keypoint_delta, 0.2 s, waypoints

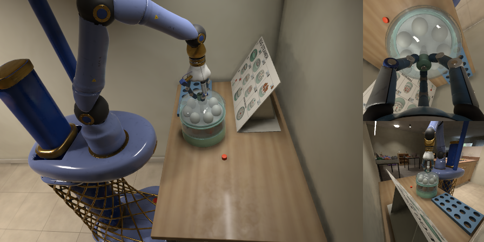R 3 564 764, 0 100 -1, -33 1 94, 25, tips 0 -19 146, 18 10 146, -19 11 146. Base. Camera 780, -9 67 74, 99 13 0

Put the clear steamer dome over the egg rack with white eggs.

R500501500495501514505500486t500518491i476487485m523487486 B500500500
